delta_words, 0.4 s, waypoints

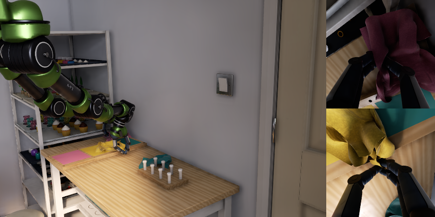R -224 582 1634, 18 97 13, 89 -22 39, 0, tips 0 -5 145, 12 4 147, -12 3 147. L -351 583 1934, -11 98 14, 99 10 4, 0, tips 0 7 145, 12 -4 146, -12 -4 146. Base. Camera 1383, -1 21 98, 100 3 0

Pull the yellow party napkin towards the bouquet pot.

R right 9 near 9 tipaway 0t500532477i500472483m500474484 L right 0t500483492i500511495m500512494 B500500500
